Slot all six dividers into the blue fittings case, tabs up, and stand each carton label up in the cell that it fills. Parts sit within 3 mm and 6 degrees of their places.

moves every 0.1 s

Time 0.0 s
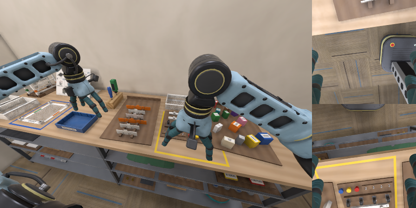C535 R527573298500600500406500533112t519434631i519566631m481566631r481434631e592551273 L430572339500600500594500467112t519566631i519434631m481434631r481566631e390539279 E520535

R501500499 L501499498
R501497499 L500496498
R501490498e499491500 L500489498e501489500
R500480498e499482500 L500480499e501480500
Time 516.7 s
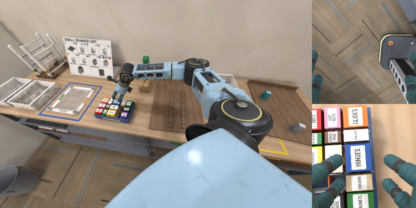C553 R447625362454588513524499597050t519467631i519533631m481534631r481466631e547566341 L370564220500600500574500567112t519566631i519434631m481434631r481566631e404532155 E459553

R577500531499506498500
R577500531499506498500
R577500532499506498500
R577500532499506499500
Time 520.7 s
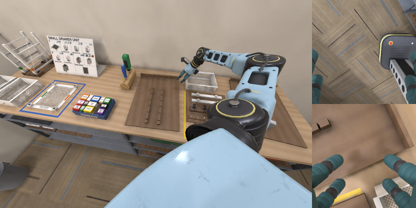C553 R551625407464591522551500586050t519467631i519533631m481534631r481466631e591554324 L370564220500600500574500567112t519566631i519434631m481434631r481566631e404532155 E459553

B447457501
B446455501
B445454501
B444454501
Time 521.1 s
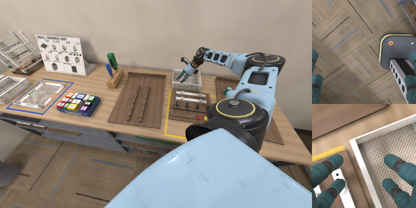C553 R551625407464591522551500586050t519467631i519533631m481534631r481466631e591554324 L370564220500600500574500567112t519566631i519434631m481434631r481566631e404532155 E459553

B443454501
B444454501
B445455501
B447457501
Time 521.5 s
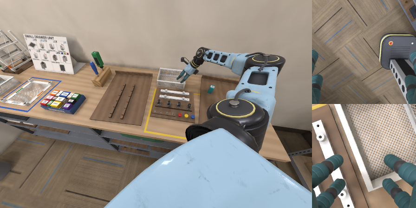C553 R551625407464591522551500586050t519467631i519533631m481534631r481466631e590554325 L370564220500600500574500567112t519566631i519434631m481434631r481566631e404532155 E459553

B449458501
B452460501
B455463501
B458466501
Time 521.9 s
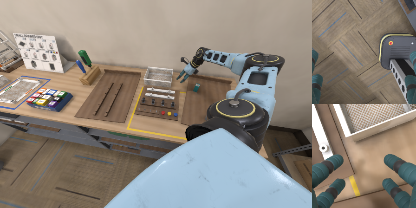C553 R550626407463591521551500586050t519467631i519533631m481534631r481466631e590554325 L370564220500600500574500567112t519566631i519434631m481434631r481566631e403531155 E459553

B462469501
B467473501
B472477501
B477481500
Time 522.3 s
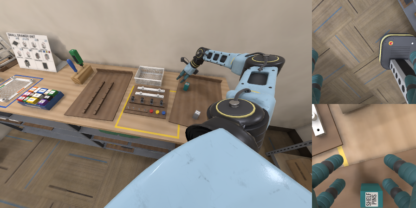C553 R550626407463591522551500586050t519467631i519533631m481534631r481466631e590554325 L370564220500600500574500567112t519566631i519434631m481434631r481566631e403532155 E458553

B482485500
B487490500
B492494500
hold
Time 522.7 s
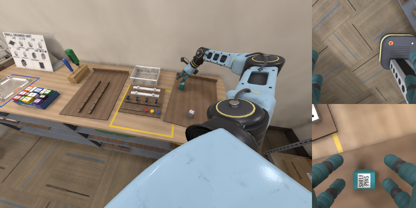C553 R550626407463591522551500586050t519467631i519533631m481534631r481466631e590554325 L370564220500600500574500567112t519566631i519434631m481434631r481566631e403532155 E458553

hold
hold
hold
hold
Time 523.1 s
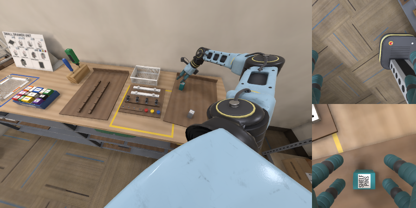C553 R551625407464591521551500586050t519467631i519533631m481534631r481466631e591554324 L370564220500600500574500567112t519566631i519434631m481434631r481566631e404531155 E459553

hold
hold
hold
R500512498
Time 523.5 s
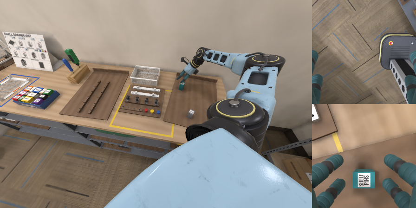C553 R551625407464591522551500586050t519467631i519533631m481534631r481466631e590554324 L370564220500600500574500567112t519566631i519434631m481434631r481566631e404532155 E459553

R501523498
R502531497
R502530499
R501521499
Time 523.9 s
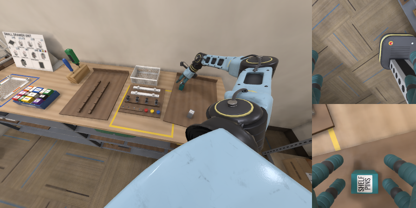C553 R551634407463591521551500586050t519467631i519533631m481534631r481466631e589556326 L370564220500600500574500567112t519566631i519434631m481434631r481566631e404532155 E459553

hold
R500503499
hold
hold
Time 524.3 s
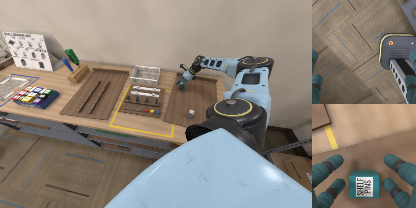C553 R551637407464591521551500586050t519467631i519533631m481534631r481466631e588557327 L370564220500600500574500567112t519566631i519434631m481434631r481566631e404532155 E459553

hold
Rt500510500i500495500m500495500r500511499
hold
Rt500505500i500495500m500495500r500505500
Rt500503500i500495500m500495500r500504500
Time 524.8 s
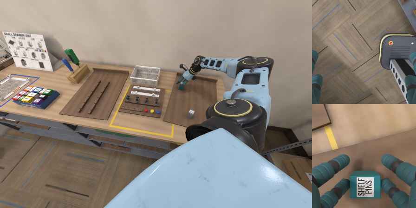C553 R551637407464591521551500586039t519475631i519530631m481530631r481473631e588557326 L370564220500600500574500567112t519566631i519434631m481434631r481566631e404532155 E459553

Ri500495500m500499500
Ri500497499m500496499r500504499
Rt500508498i500487497m500486497r500514496
Rt500514495i500478492m500475492r500524491
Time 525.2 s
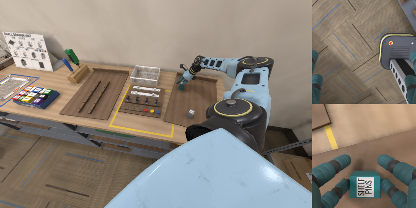C553 R551637407464591521551500586030t519477631i519524630m481528631r481475631e588557326 L370564220500600500574500567112t519566631i519434631m481434631r481566631e404532155 E459553

Rt500515495i500478492m500474491r500526491
Rt500494502i500507502m500496500r500501500
Rm500496500
R500498499m500495500r500501501
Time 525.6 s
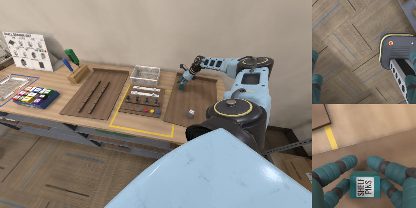C553 R551637407464591522551500586018t519481630i519516629m481528631r481474631e588557326 L370564220500600500574500567112t519566631i519434631m481434631r481566631e404532155 E459553

R500492499m500493499r500503500
R500480499i500503501
R494464496m500493499r500505499
R483448491500499500500m500493499r500506499
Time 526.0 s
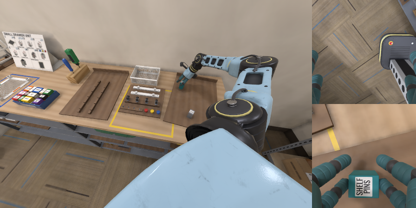C553 R550632406464591522551500586031t519476631i519523631m481526631r481473632e589555325 L370564220500600500574500567112t519566631i519434631m481434631r481566631e404532155 E459553

R467445483500497500500m500492499r500507499
R449454476500495500500m500492499r500508499
R436470470500493500500m500491499
R427485466499492500500r500509498
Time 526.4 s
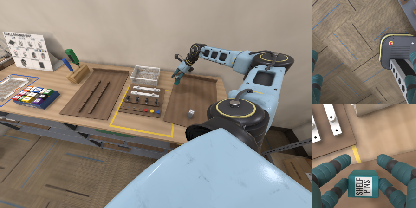C553 R536616400463591520547499588031t519476631i519524631m481526632r481473632e592551323 L370564220500600500574500567112t519566631i519434631m481434631r481566631e404532155 E459553

R424493465499492501500m500491498r500510498
R423497464499492501500m500491498
R423499463500492501500m500490497r500511497
R423499463500492501500r500512497
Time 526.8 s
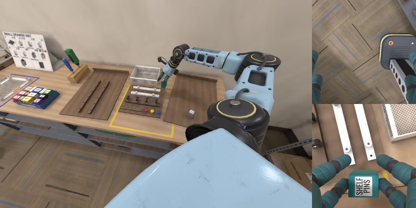C553 R510615388461591516539500592031t519476631i519524631m481526632r481473632e587555327 L370564220500600500574500567112t519566631i519434631m481434631r481566631e404532155 E459553

R423499464500492501500e465513523
R424499464500492500500m500489497r500512497
R424498464500492500500r500513496
R424499464500492500500m500488496
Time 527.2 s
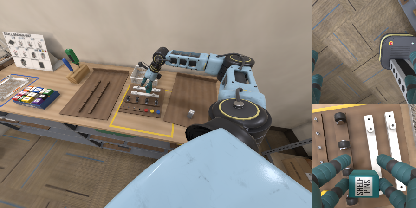C553 R487615377460591513531500595031t519476631i519524631m481526632r481473632e574559335 L370564220500600500574500567112t519566631i519434631m481434631r481566631e404532155 E459553

R425499464500492501500r500514496
R426499465500492501500m500487496
R435499469500493501500m500486496r500514496
R450499476500495501500
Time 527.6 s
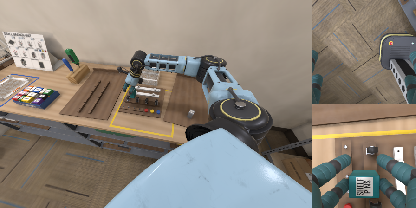C553 R459615364459591508521500598031t519476631i519524631m481526631r481474631e556564340 L370564220500600500574500567112t519566631i519434631m481434631r481566631e404532155 E459553

R468499484501497501500m500485496r500515496
R485499491
Rm500484496r500516496
R500499499
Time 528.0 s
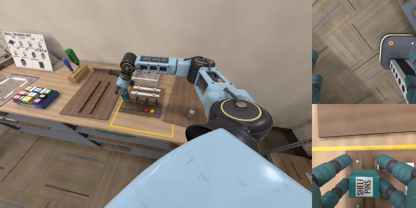C553 R451615360459591508519500598031t519476631i519524631m481526631r481474631e549565341 L370564220500600500574500567112t519566631i519434631m481434631r481566631e405532155 E459553

Rm500483495r500516495
Rr500517495
hold
Rm500482495
R502499500r500518495
Rm500481495
R502500500m500481494
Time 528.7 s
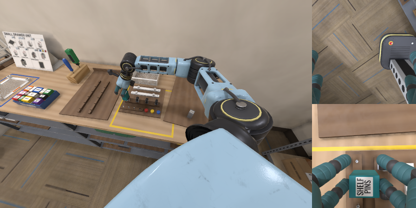C553 R450615360458591508519500598031t519476631i519524631m481526631r481474631e549565341 L370564220500600500574500567112t519566631i519434631m481434631r481566631e404532155 E459553

R502500500m500480494r500519494
hold
Rm500479494r500520494
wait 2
Rm500478493r500521494 B503503500
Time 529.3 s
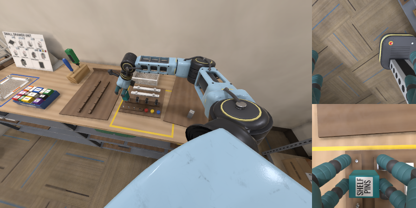C553 R451615360458591508519500598031t519476631i519524631m481526631r481474631e549565341 L370564220500600500574500567112t519566631i519434631m481434631r481566631e404532155 E459553

B509507500
B515512500
Rm500477493r500522493 B521517500
B527522500
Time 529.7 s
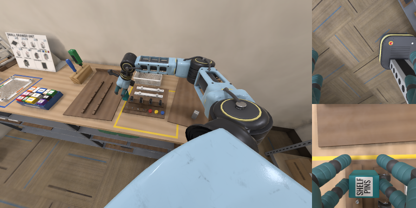C553 R450615360458591508519500598031t519476631i519524631m481526631r481474631e550565340 L370564220500600500574500567112t519566631i519434631m481434631r481566631e405531155 E458553

R499499499m500477492r500523493 B532527499
B537531499
Rm500476492r500523492 B542534500
Rr500524492 B546537500
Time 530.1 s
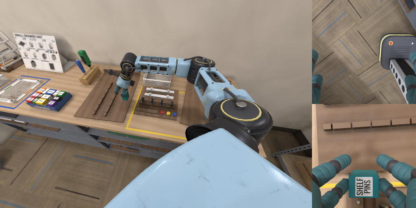C553 R450615360458591508519500598031t519476631i519524631m481526631r481474632e551565340 L370564220500600500574500567112t519566631i519434631m481434631r481566631e407532155 E458553

B549540499
Rm500475491 B551543499
Rr500525491 B553544500
B555545500
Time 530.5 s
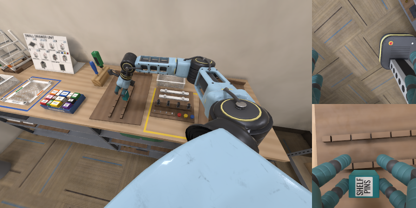C553 R451615360458591508519500598031t519476631i519524631m481526631r481474632e549565341 L370564220500600500574500567112t519566631i519434631m481434631r481566631e404532155 E459553

Rm500474491 B555546499
Rr500526491 B555546499
B554544500
Rm500473490r500527490 B553543500
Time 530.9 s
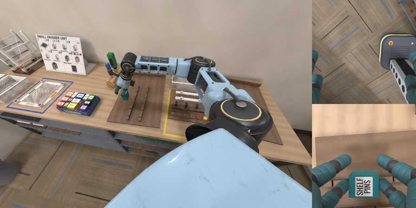C553 R451615360459591508519500598031t519476631i519524631m481525631r481474632e549565341 L370564220500600500574500567112t519566631i519434631m481434631r481566631e405532155 E459553

B550541499
B547539499
B544536500
Rr500528489 B540533500
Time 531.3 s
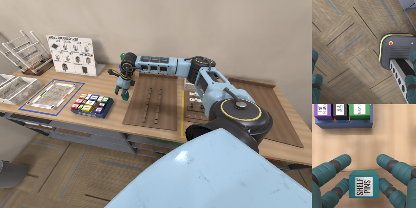C553 R451615360459591508519500598031t519476631i519524631m481525631r481474631e552565340 L371564220500600500574500567112t519566631i519434631m481434631r481566631e408532155 E459553

Rm500472489 B535529499
B529524499
Rr500529489 B524520500
Rm500471489 B518515500
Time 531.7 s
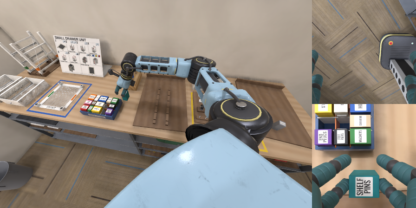C553 R451615360459591508519500598031t519476631i519524631m481525631r481474631e551565340 L371564220500600500574500567112t519566631i519434631m481434631r481566631e406532155 E459553

B512510500
Rr500530488 B506505500
Rm500470488
hold
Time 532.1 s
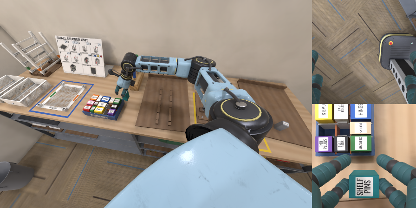C553 R451615360459591508519500598031t519476631i519524631m481525631r481474631e550565341 L371564220500600500574500567112t519566631i519434631m481434631r481566631e405532155 E459553

hold
Rr500531487
Rm500469487
hold
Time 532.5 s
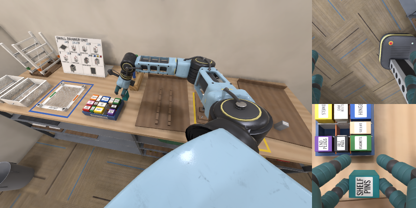C553 R451615360459591508519500598031t519476631i519524631m481525631r481475631e549565341 L370564220500600500574500567112t519566631i519434631m481434631r481566631e404532155 E459553

hold
Rr500532487
Rm500468487
Rr500532486
Rm500468486
Rm500467486r500533486
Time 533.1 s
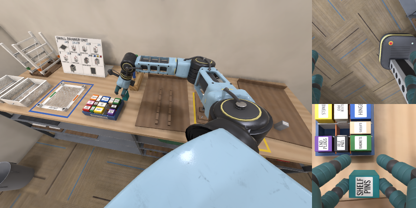C553 R451615360458591508519500598031t519476631i519524631m481525631r481475631e549565341 L370564220500600500574500567112t519566631i519434631m481434631r481566631e404532155 E459553

hold
R493499495
R481499488m500467485
R462499478m500466485r500534485
R445499469500499500500
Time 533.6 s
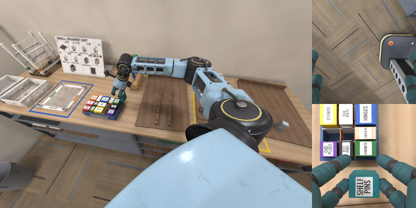C553 R445615357459591508519500598031t519476631i519524631m481525631r481475631e543566341 L370564220500600500574500567112t519566631i519434631m481434631r481566631e404532155 E459553

R435503463
R432508460
R445515467m500465484r500535484
R463521477
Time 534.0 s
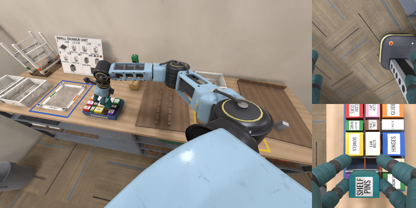C553 R423618345459591507518500598031t519476631i519524631m481525631r481475631e523567336 L370564220500600500574500567112t519566631i519434631m481434631r481566631e405532155 E459553

R482519488
hold
R500504498r500536484
Rm500464483
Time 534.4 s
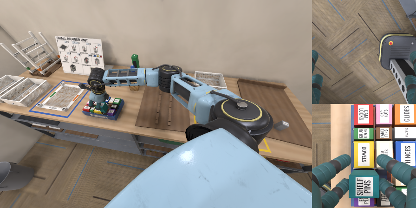C553 R418623342459591507518500598031t519476631i519524631m481525631r481475631e518569334 L371564220500600500574500567112t519566631i519434631m481434631r481566631e405532155 E459553

Rr500536483
hold
R501500500t500497500i500504500m500467484r500533484
R502502500500500499500
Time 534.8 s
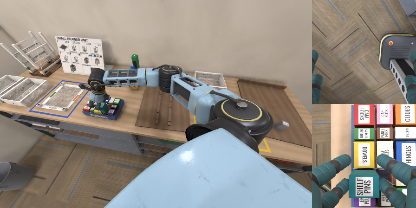C553 R418623342458591508518500598031t519476631i519524631m481525631r481475631e518570334 L370564220500600500574500567112t519566631i519434631m481434631r481566631e405532155 E459553

R502504499500500497500t500497500i500503500r500533485
R502506499m500468485
R501506499r500532485
R501506499
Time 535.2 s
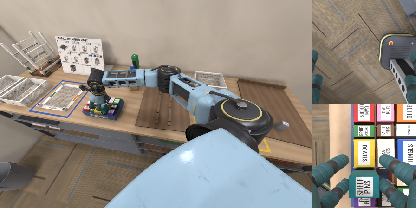C553 R419625342461592508518499598038t519473631i519527631m481525631r481475631e517570333 L370564220500600500574500567112t519566631i519434631m481434631r481566631e405532155 E459553

R501506500
R502507500m500469485r500531485
R502507500r500531486
R502507500m500469486
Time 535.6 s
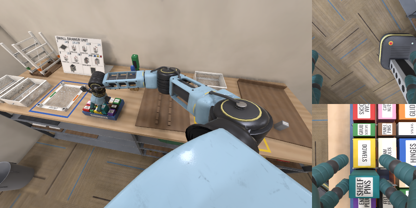C553 R419627342461592508518499598038t519473631i519527631m481525631r481475631e517571333 L371564220500600500574500567112t519566631i519434631m481434631r481566631e405532155 E459553

R501506500r500530486
R501506500m500470487r500530487
R501506500
R502506500r500529487
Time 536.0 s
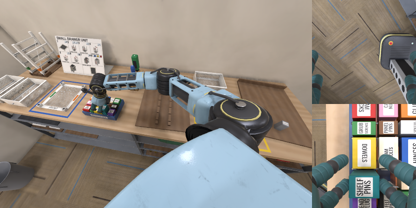C553 R418630342461592508518499598038t519473631i519527631m481525631r481475631e516572332 L371564220500600500574500567112t519566631i519434631m481434631r481566631e405532155 E459553

R502506500
R502507500
R501507500m500471488r500529488
R501507499
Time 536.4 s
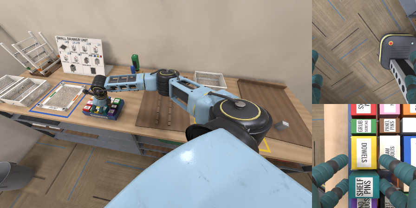C553 R418632342461592508518499598038t519473631i519527631m481525631r481475631e516573332 L371564220500600500574500567112t519566631i519434631m481434631r481566631e405532155 E459553

R501506499r500528488
R502506500m500472488
R502506500m500472489r500528489
R502506500
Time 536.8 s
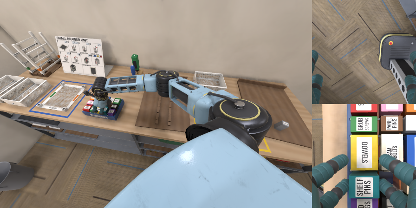C553 R418635342461592508518499598038t519473631i519527631m481525631r481475631e516574332 L371564220500600500574500567112t519566631i519434631m481434631r481566631e405532155 E459553

R501506500r500527489
R501507500m500473489
R501507500r500527490
Rm500473490
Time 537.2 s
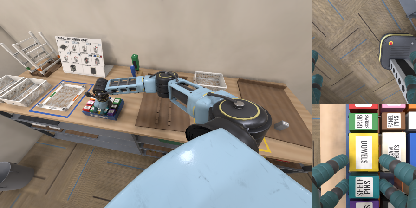C553 R418637342461592508518499598038t519473631i519527631m481525631r481475631e516575331 L371564220500600500574500567112t519566631i519434631m481434631r481566631e405532155 E459553

Rr500526490
Rm500474490
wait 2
Rt500491500i500511500m500483494r500516494
Rt500489500i500514500m500487495r500513495
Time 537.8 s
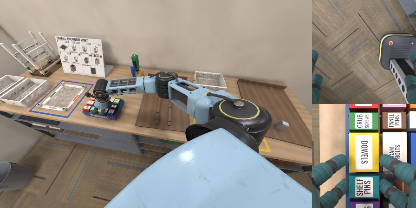C553 R418638342461592508518499598044t519469631i519529631m481526631r481474631e516575331 L370564220500600500574500567112t519566631i519434631m481434631r481566631e404532155 E459553

Ri500516500m500489496r500511496
R502500500i500513500m500491497r500509497
Ri500510500m500493498r500507498
Rm500495498r500505498
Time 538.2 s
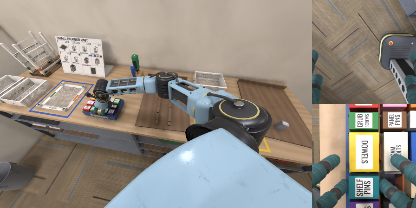C553 R418638342461592508518499598063t519462631i519541631m481526630r481473630e516575331 L370564220500600500574500567112t519566631i519434631m481434631r481566631e405532155 E459553

Ri500504500m500497499r500503499
Ri500501500m500499499r500502499
R501500500i500499501m500501500r500499500
Ri500498501m500503501r500498501
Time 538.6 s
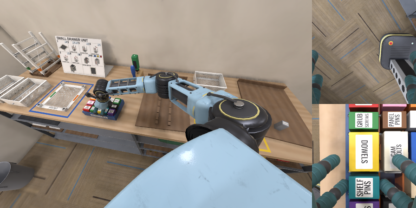C553 R418638342461592508518499598065t519462631i519543631m481528630r481473630e516575331 L370564220500600500574500567112t519566631i519434631m481434631r481566631e405532155 E459553

Ri500497501m500504501r500496501
Ri500497500m500506501r500494501
Ri500497500m500507501r500492501
Ri500496500m500507500
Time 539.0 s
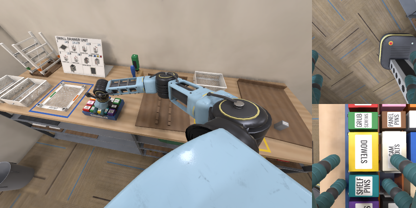C553 R418638342461592508518499598063t519462631i519541631m481534631r481466631e516575331 L370564220500600500574500567112t519566631i519434631m481434631r481566631e404532155 E459553

Ri500496500m500505500r500495500
R501499499i500496500
Ri500495500
Ri500495500
